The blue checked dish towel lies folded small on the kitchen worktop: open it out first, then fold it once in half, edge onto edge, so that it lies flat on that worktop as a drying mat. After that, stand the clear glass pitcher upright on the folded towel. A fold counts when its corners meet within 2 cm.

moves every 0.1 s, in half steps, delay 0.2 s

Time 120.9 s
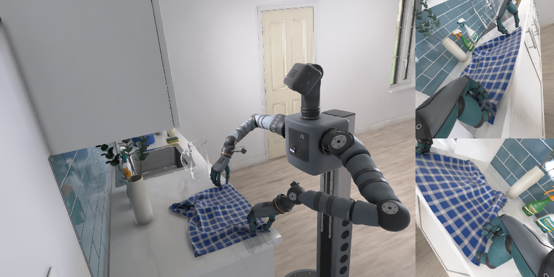C519 R496661538500600500426501433037t515521624i521573625m504573625r488573622l472575609e556600604 L528663452483598508587519454023t515471623i521433625m504432625r487438622l473436609e605615390

hold
hold
R503500499
R503504499
R503506499
R503508499
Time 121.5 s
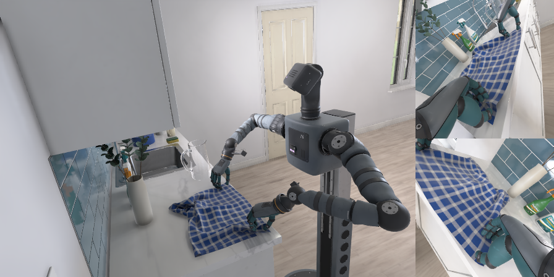C519 R496663538500600500426501433037t515521624i521573625m504573625r488573622l472575609e555600604 L528663452483598508587519454023t515471623i521433625m504432625r487438622l473436609e605615390

hold
R504508502t501502500
hold
Rm500500501
hold
Rt501505500i500496500m500496500r500495500l500495500
Rm500495500
Ri500496500r500495500l500495500
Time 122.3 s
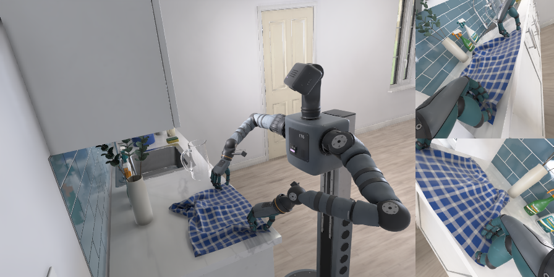C519 R496664538500600500426500433037t514520624i521572625m504572625r488573622l472575609e554599604 L528663452483598508587519454023t515470623i521433625m504432625r487438622l473436609e605615390

Rt500505500i500496500m500496500r500495500l500495500
Ri500496500m500496500r500495500l500495500
Rt500505500i500495500m500496500r500495500l500495500
Rt501505500i500495500m500496500r500495500l500495500
Rt501505500i500495500m500496500r500495500l500495500
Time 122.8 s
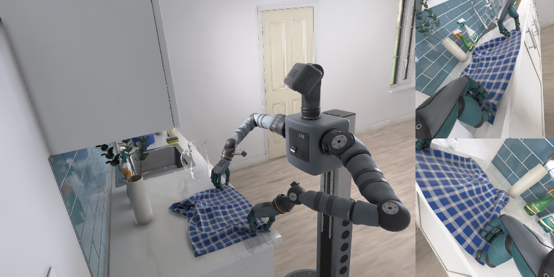C519 R496664538500600500426500433027t514524624i521567625m504565625r488565622l472567609e554599604 L528663452483598508587519454023t515470623i521433625m504432625r487438622l473436609e605615390

Rt501506500i500495500m500496500r500495500l500495500
Rt500506500i500495500m500496500r500495500l500495500
R504508502t500506500i500495500m500496500r500495500l500495500
Rt500507500i500495500m500496500r500495500l500495500
Rt501507500i500494500m500495500r500495500l501495500
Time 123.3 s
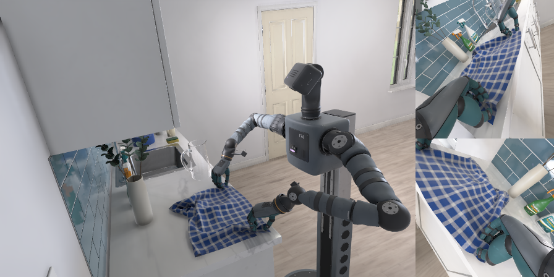C519 R496664538500600500426500433016t515528625i521560626m504559625r487558622l472559609e554599604 L528663452483598508587519454023t515470623i521433625m504432625r487438622l473436609e605615390

Rt501507499i500494499m500495500r500495500l501495500
Rt500507499i500494499m500495500r500495500l500495500
Rt500507499i500494499m500495500r500495500l500496500
Rt500502500m500495500
Ri500495499m500495500
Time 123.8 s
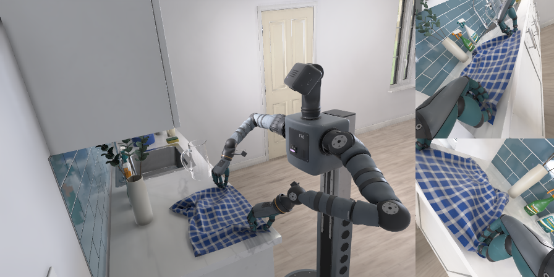C519 R496664538500600500426500433003t515535625i521552625m504553625r487550622l472552609e554599604 L528663452483598508587519454023t515470623i521433625m504432625r487438622l473436609e605615390

Rt502517495i499493497m500496498 Lm500501500
Rt503531488i498486494m501493496
Rt505541479i497480490m501490493
R505508503t505539480m501489494
hold
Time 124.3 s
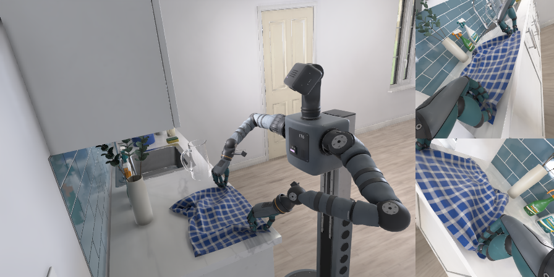C519 R496663538500600500426500433000t515536625i521550626m504551626r487546622l472549609e554599604 L528663452483598508587519454023t515470623i521433625m504433625r487438622l473436609e605615390

hold
R504492500 L503508499498500495500
R504474497 L500508500495500488500
R501462489 L500510500490502484500
R499458484 L500510500490502481500
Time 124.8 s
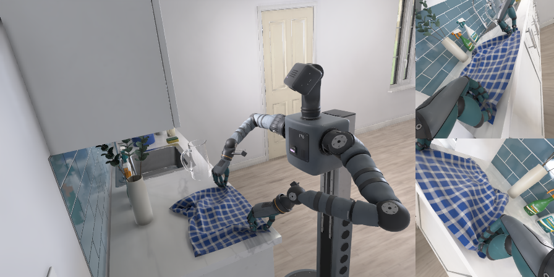C519 R496663538501600500426501433000t515537625i522551626m501550626r487547622l472549609e555599604 L528663452485599508587517454022t515470623i521433625m504433625r487438622l473436609e604615390

R500460479 L503510499491502482500
R500468478 L503508499493500487500
R501480485 L505508498497500494500m500500501
hold
hold
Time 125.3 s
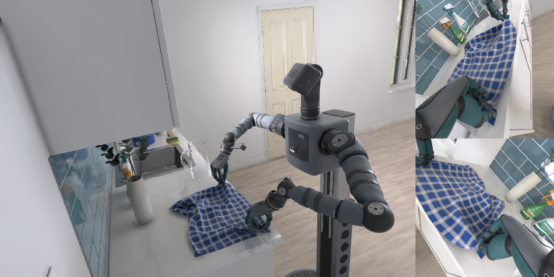C519 R496654534500600500426500433000t515538625i522551626m501550626r487546622l472549609e552597604 L527664452498600501588502452023t515471623i521433625m504433624r487438622l473436609e596616392

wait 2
Lr500501500
Lt500498500i500501500m500501501
Lt501487497i500507499m500503500
Lt503475491i500513496m500507498
Lt504467486i499518494m500510497r500501500l500502500
L504508497t503476489i499514495m500508498r500502500l500503500
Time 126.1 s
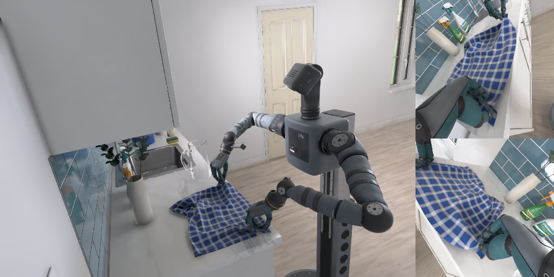C519 R496652533501600500426501433000t515538625i522551626m501550626r487546622l472549609e552596603 L527664452499600500588501452020t515470624i521435625m504435624r488439622l473436609e596616392

Lm500506499r500503500
Lt503481491i500514495m500504499r500504500l500503500
Li500516495m500504500l500503500
Lt503480490r500503500l500503500
Li499518494m500503500r500503500l500503500
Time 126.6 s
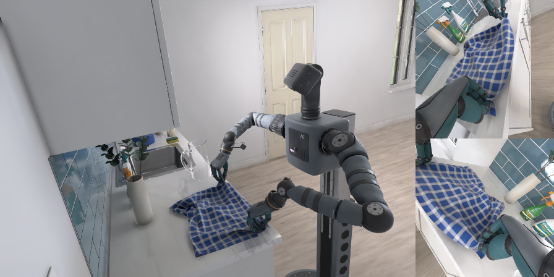C519 R496652533500600500426500433000t515538625i522551626m501550626r487546622l472549609e552596603 L528664452499600500588501452000t516454619i520441624m504446622r488442622l473439609e596616392

Lt503478488i499518493m500503499r500503500l500503500
Lt503477488i499519493m500503499r500503500l500503500
L503496499500500500500
L500484500499500497500m501503500r500502500l500502500
L496474503t503477488i499520492m501503499r500502500l500502500
L495462504i499521492m500504499
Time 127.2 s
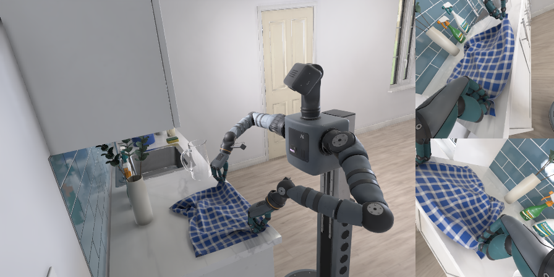C519 R496652533501600500426501433000t515538625i522551626m501550626r487546622l472549609e552596603 L528663452499600500588501452000t516453620i521442625m504450622r487447622l473445609e596616392

L494456508t503477487l500502500
L489458508t503476487r500502500
L487468507i495521491m501504498l500502500
L494482503t504479488r500502500
Lm501505498
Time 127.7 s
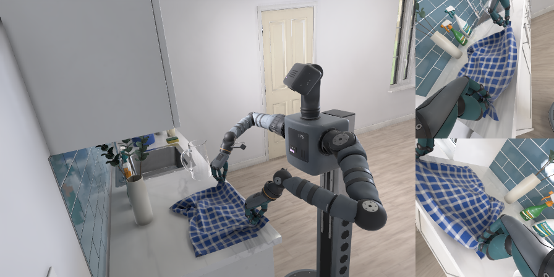C519 R496652533500600500426501433000t515538625i522551626m501550626r487546622l472549609e552597603 L525654453501600500588499452000t516450619i525444626m504451622r487449622l472448610e591614392

Lm500506498r500501500l500501500
hold
hold
Lt504483490m501507497r500501500l500501500
Lt503488493
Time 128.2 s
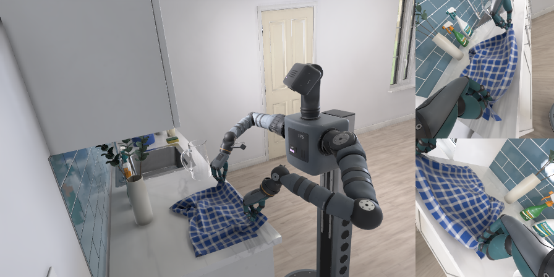C519 R496652533500600500426501433000t515538625i522551626m501550626r487546622l472549609e552597603 L524651454501600500588499452000t515445618i526447625m504450623r487451622l472449610e589613392

Li496509495
hold
Lt503489493i496509496
Li496507497r500497500l500497500
hold
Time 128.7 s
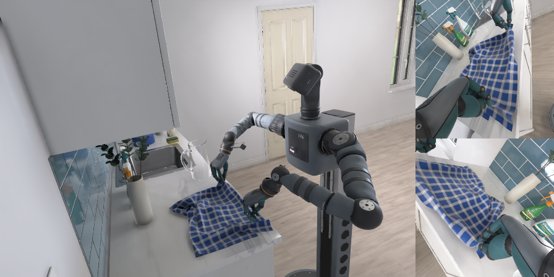C519 R496652533501600500426501433000t515538625i522551626m501550626r487546622l472549609e552597603 L524652454501600500588499452000t516439615i524456621m504451623r487452622l472450610e589613392

hold
R503500504501502503500 L503502499t502496497i496504497m500502498r500496500l500496500
R500502509501504503500 L505504498500498500500t499516506i497489501m499488501r500489501l498488501
R498502512499506502500 L509506500500494500500t498536510i500474503m499476502r500477501l500477500
R498502512499506502500 L511508501500494500500t498543511i502473503r500476500l501478500
R500502513501506503500 L511510501500494500500t498542511i501472504m499483503r500484499
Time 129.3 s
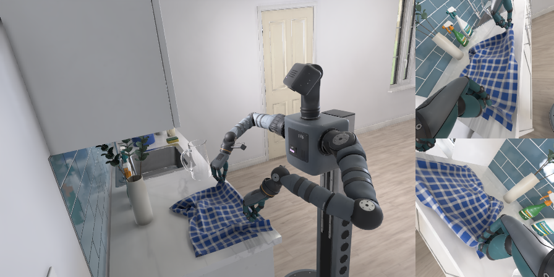C519 R495653534500600500425500434000t515538625i522551626m501550626r487546622l472549609e553598604 L524652454501600500588499452000t515440615i523453622m504450623r487446622l472444610e590613392

R498502512501508503500 L511512501500494500500t501527503i500483501m501489500r500493499l501493499
R498502512501508503500 L510512498500494500500i498493500m501494500
R498502512501506503500 L510510498500494500500
R498502512501506503500 L509508500i499500500
R497502514501506503500 L506508501500498500500
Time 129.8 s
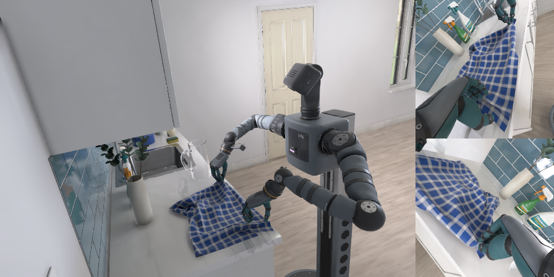C519 R494654537498600501421498439000t515538625i522551626m501550626r487547622l472549609e556601604 L527655454501600500591499458045t513483625i523423625m504424625r487422622l472421609e591615392

R498502512499506502500 L504508500t501500500
R500504513499506502500 L504506500i499501501
R500504513501508503500 L505506498
R498502512500508504500 L505508498
R498502512500506504500 L504508500
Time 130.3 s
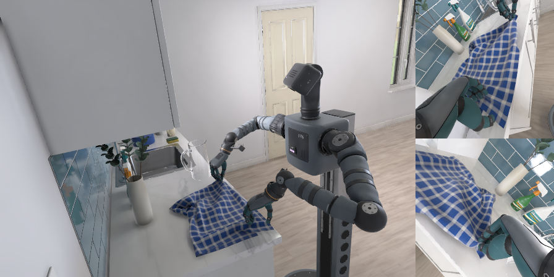C519 R493654541496600500417497444000t515538625i522551626m501550626r487547622l472549609e559604605 L528657454501600500591499460046t514484624i522422625m504423625r487422622l472420609e592616392

R499502511501506503500 L503508499
R500500509 L503504499
hold
L503500499
hold
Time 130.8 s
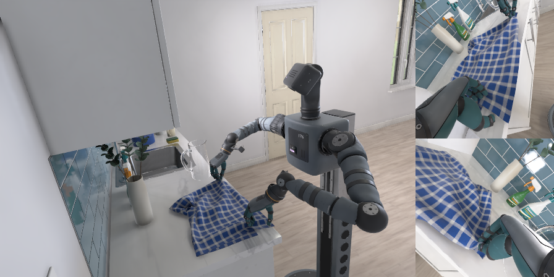C519 R492655544493600501414495449000t515538625i522551626m501550626r487546622l472549609e562606605 L528659454501600500591499459046t515484624i521423626m504423625r487422622l472420609e593617392

hold
R506500489 L503500506500498500500
R509500478 L503502515500496500500
R511498470 L502502522500494500500
R512498468 L500502522
R510498476 L501502516501498503500
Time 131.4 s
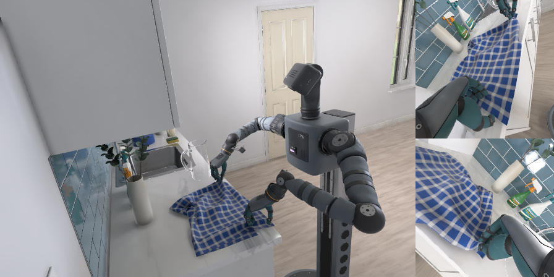C519 R492655541493600501414495449000t515538625i522551626m501550626r487546622l472549609e560605605 L528659456501600500592499461046t515484624i521423626m504423625r487422622l472420609e592618393

hold
R504498497 L504500500500498500500
hold
hold
hold
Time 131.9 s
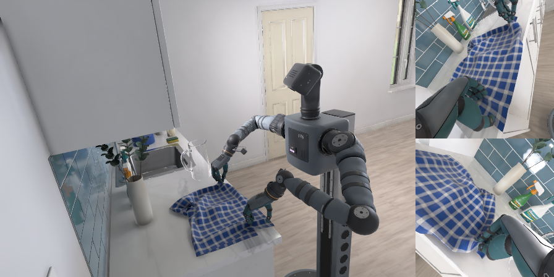C519 R494655537493600501414495449000t515538625i522551626m501550626r487546622l472549609e557602604 L528660459501600500593499464046t515484624i521423626m504423625r487422622l472420609e589620395

L501502498
L503506499
L503510499
L503512499
L503512499
L504512500
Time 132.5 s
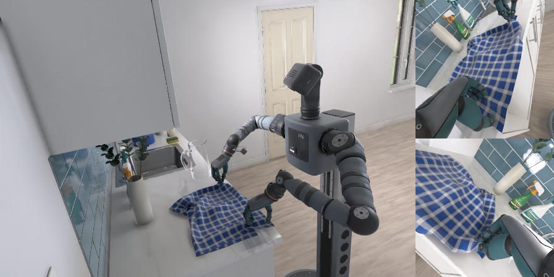C519 R494655537493600501414495449000t515538625i522551626m501550626r487546622l472549609e556602604 L528661459501600500593499464046t515484624i521423626m504423625r487422622l472420609e590620395

L503512499
L503510499
L503514499i500499500
L503500499500500500500
Lt501499500i500498500
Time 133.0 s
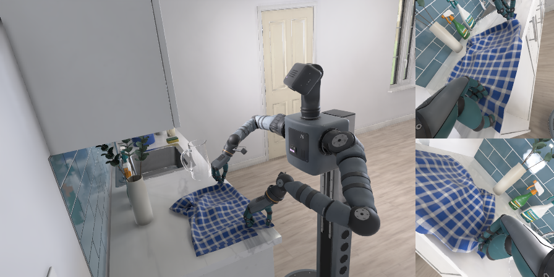C519 R494655537493600501414495449000t515538625i522551626m501550626r487546622l472549609e557602604 L528664459500600500593500463046t514484624i521424625m504423625r487422622l472420609e590622396

Lt501499500m500499500
hold
hold
hold
hold
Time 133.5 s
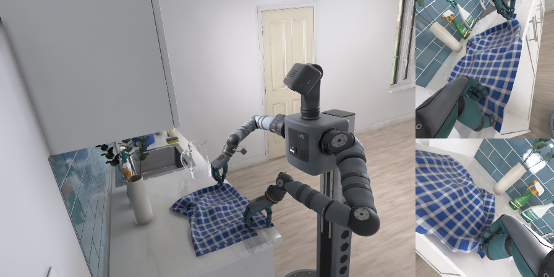C519 R494655537493600501414495449000t515538625i522551626m501550626r487546622l472549609e556602604 L528663459500600500593500463046t515484624i521423625m504423625r487422622l472420609e590622396

L503502499499500497500
L503504499
L503506499500500500500
hold
L504506497m500500501
hold
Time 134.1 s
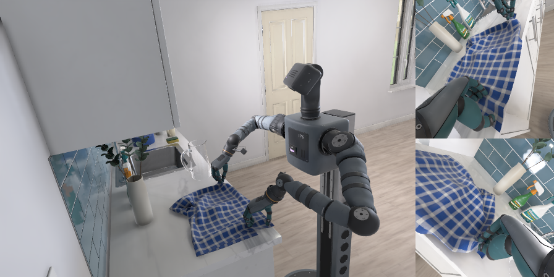C519 R494655537493600501414495449000t515538625i522551626m501550626r487546622l472549609e556602604 L528664459500600500593500463046t515484624i521423625m504423625r487422622l472420609e590622396

hold
Lt500495500i500504500m500505500r500505500l500505500
Li500505500
L504508497m500505500r500505500l500505500
Lt500495500i500505500m500505500r500506500l500505500
Li500505500m500505500r500506500l500505500
Lt500495500m500505500r500506500l500505500
L504506497t500495500i500505500m500505500r500506500l500505500
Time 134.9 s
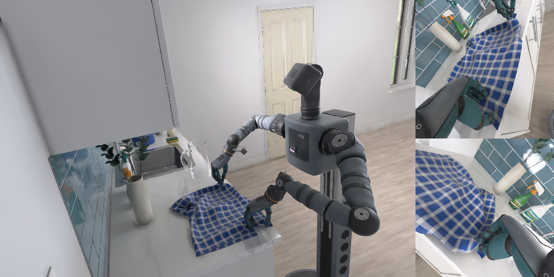C519 R494655538493600501414495449000t515538625i522551626m501550626r487546622l472549609e556602604 L528664459500600500593500463037t515480624i521427625m504429625r487428622l472426609e590622396

Lt500495500i500504500m500505500r500506500l500505500
Lt501494500i500504500m500505500r500506500l500505500
Lt501494500i500504500m500505500r500506500l500505500
Lt501494500i500504500m500505500r500506500l500505500
Lt500494500i500504500m500505500r500506500l500505500
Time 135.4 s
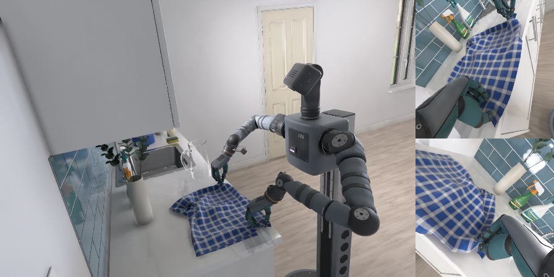C519 R494655538493600501414495449000t515538625i522551626m501550626r487546622l472549609e556602604 L528663459500600500593500463025t514475625i521434625m504436625r487438622l472434609e590622396

Lt500494500i500505500m500505500r500506500l500505500
Lt500493500m500505500r500506500l501505500
Lt501493499i500505500m500505500r500506500l501505500
Lt501493499i500505500m500505500r500506499l500505500
Lt501493499i500505500m500505500l500505500
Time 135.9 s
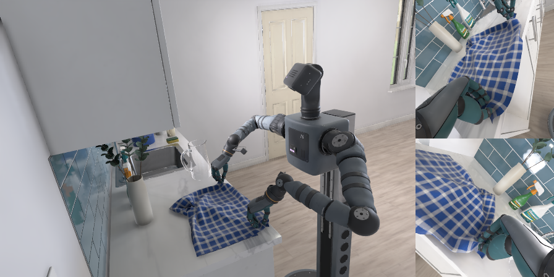C519 R494655538493600501414495449000t515538625i522551626m501550626r487546622l472549609e556602604 L528663459501600500593499463011t514468625i521440625m504443625r487447622l472442609e590622396

Li500505500m500505500l500505500
L505508498t500495500i500505500m500505500l500504500
Lt500495500i500505500m500504500
Lt500494500i500505499m500501500
Lt501492498m500503499
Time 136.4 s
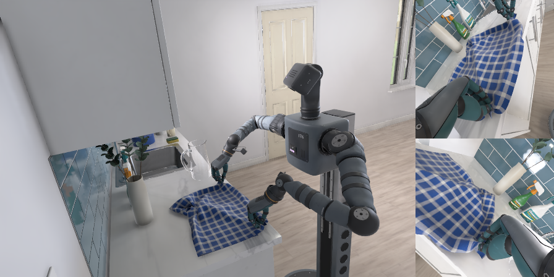C519 R494655538493600501414495449000t515538625i522551626m501550626r487546622l472549609e556602604 L528663459500600500593500463000t515461625i521447626m504450626r487453621l472450609e590622396

Lt502478491i499511495m501507496
Lt504466483i498518492m501511495
Lt505463479i498518491m501513494
hold
Lt505466481
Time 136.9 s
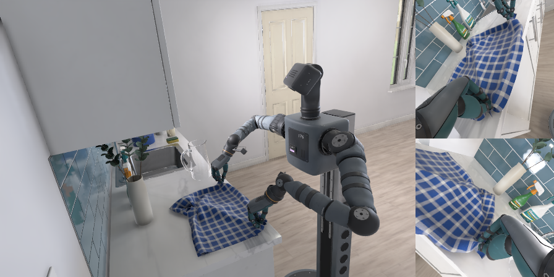C519 R494655538493600501414495449000t515538625i522551626m501550626r487546622l472549609e556602604 L528663459500600500593500463000t515458625i521451625m504450626r487453621l472451609e590622396

Li497520490
hold
hold
L501488498
L499474497
L491462495
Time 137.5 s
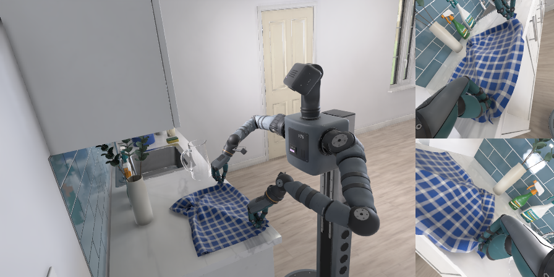C519 R494655537493600501414495449000t515538625i522551626m501550626r487546622l472549609e556602604 L528664459500600500593500463000t515455624i522450626m507453625r487453621l472451609e590622396

L487458491
L483460489
L483468489t500492497i498507497m497499499r500496500l500498500
L490482493l500496500
Lt500491497
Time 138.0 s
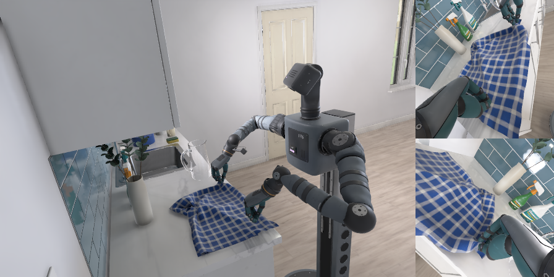C519 R494655537493600501414495449000t515538625i522551626m501550626r487546622l472549609e557602604 L525654457501600500593499463000t516454623i522449626m507454625r487453621l472451609e587618395

Lt502485494i499512495m500502498
Lt502489495i500510497m500501499
Lt501495497i500507498m499500500
Lt500501499i499504498m499498500
Lt500503500i499502499m499498501
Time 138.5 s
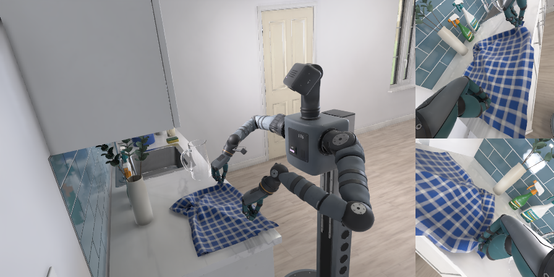C519 R494655537493600501414495449000t515538625i522551626m501550626r487546622l472549609e557602604 L523652457501600500593499463000t515453623i522447626m504452625r487449621l472447609e586617395

hold
Lt501497499
hold
Lt501496498
Lm501501499
Li501498500
L501500498
L489512492
L475528487
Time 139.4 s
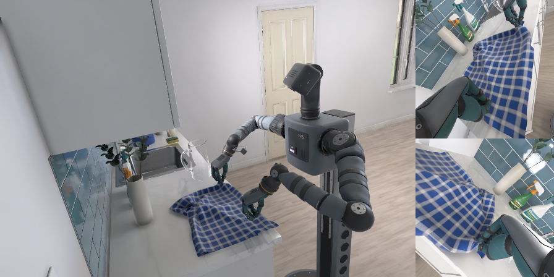C519 R494655537493600501414495449000t515538625i522551626m501550626r487546622l472549609e557602604 L523652457501600500593499463000t513459623i521451625m504450625r487449621l472447609e586617395

L470536484
L471538482
R495498497500498500500 L477536488
R485498494498498499500 L483532493
R479498493498498499500 L478520491
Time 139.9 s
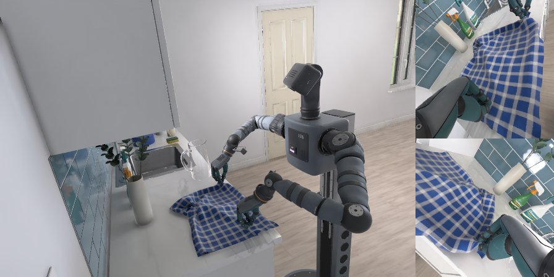C519 R493655537493600501414495449000t515538625i522551626m501550626r487546622l472549609e557602604 L516659453501600500593499463000t513459623i522451625m504450625r487449621l472447609e585619396

R477498492498496499500 L468506488t502485495i499505498m500507498r500504500l500504500
R474498493498496499500 L465504486t504472487i498512494m501509496
R476498494499498497500 L463504485t506465481i498516491m501511495
R479496493498498499500 L465504486t506466482
R481496492498498499500 L468502488i496513493
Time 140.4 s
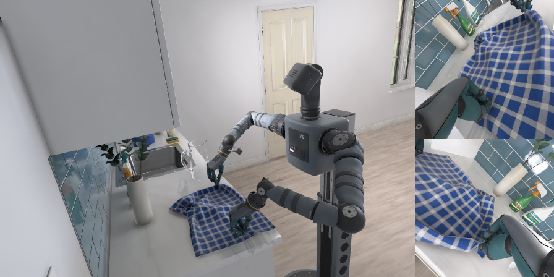C519 R487655536494600499416495446000t515538625i522551626m501550626r487546622l472549609e549594603 L509664451501600500593499463000t513458623i522454624m504453624r487452621l472450610e582621398

R488498496498498499500 L483504493i498517491
L496506495
Lt505469483i498519490
hold
hold
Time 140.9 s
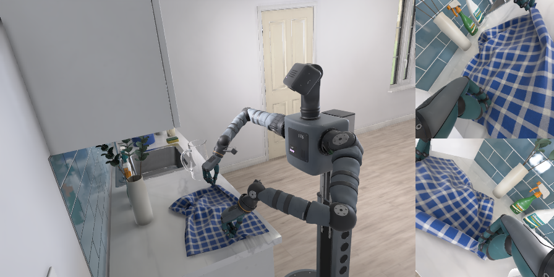C519 R483655535496600498417495445000t515538625i522551626m501550626r487546622l472549609e544588600 L501663449500600500593500463000t514454622i521451625m507452625r487453621l472451609e578620400

hold
L505498498t505473485i498516492m498509495r500498501l500498500
L505490498t502493496i500499499m497495499r500491501l498490502
L504480500t501520502i500481501m498478500r499474502l498478501
L508472502t501533502i499474500m499473500r500474501l501476500
L514474503t501532503i501478500m500478501r501482500l501483499
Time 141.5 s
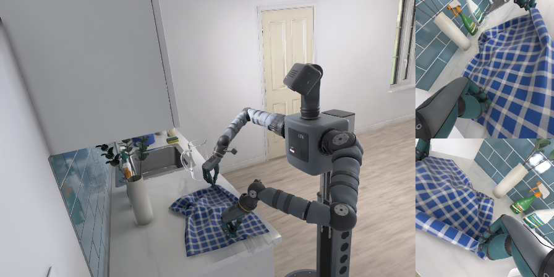C519 R483655535496600498417495445000t515538625i522551626m501550626r487546622l472549609e544588600 L501663449501600500593499463000t514452622i522449625m505449626r487451622l471448610e578620400

L520480504i499487500m500489500r501491498l501491499
L529490506501500503500r500494499l501493499
L537498508i499498500r500496499
L545502510501502503500e525496486
L548502512503502504500
